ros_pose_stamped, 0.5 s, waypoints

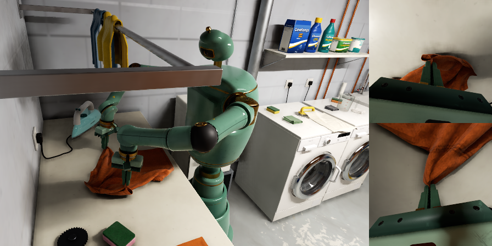R 552 -193 925, 13 0 -99, 75 65 10, 3. L 522 183 976, 7 0 -100, 87 -49 6, 4. Base. Camera 686 967 1638, -41 -80 -44, -91 41 9
right_pose: {position: {x: 0.5517, y: -0.1929, z: 0.9250}, orientation: {x: 0.416, y: 0.907, z: 0.027, w: 0.059}}
right_gripper: {position: 0.0030}
left_pose: {position: {x: 0.5216, y: 0.1829, z: 0.9759}, orientation: {x: 0.862, y: 0.506, z: 0.032, w: 0.019}}
left_gripper: {position: 0.0035}
base: {forward: 0.0000, left: 0.0000, turn_left: 0.000}

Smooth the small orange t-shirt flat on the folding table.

right_pose: {position: {x: 0.5516, y: -0.1929, z: 0.9250}, orientation: {x: 0.416, y: 0.907, z: 0.027, w: 0.059}}
right_gripper: {position: 0.0014}
left_pose: {position: {x: 0.5388, y: 0.2180, z: 0.9481}, orientation: {x: 0.920, y: 0.389, z: 0.037, w: 0.013}}
left_gripper: {position: 0.0029}
base: {forward: -0.0001, left: 0.0001, turn_left: 0.000}
